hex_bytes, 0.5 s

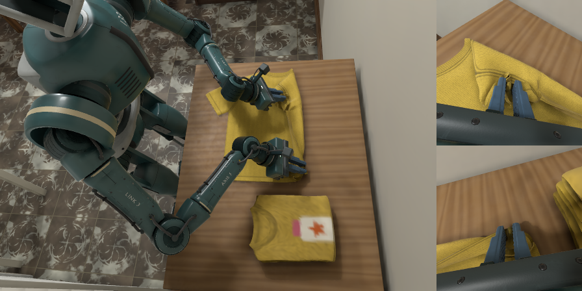R 111 890 348, 75 66 -7, -9 0 -100, 14. L 72 888 614, 71 65 26, 34 0 -94, 13. Base. Camera 921, -14 89 44, 99 16 0

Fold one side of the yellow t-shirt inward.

7F880F7CD7E97DD7FAA508037EE7C67FC7B8802A53800800800
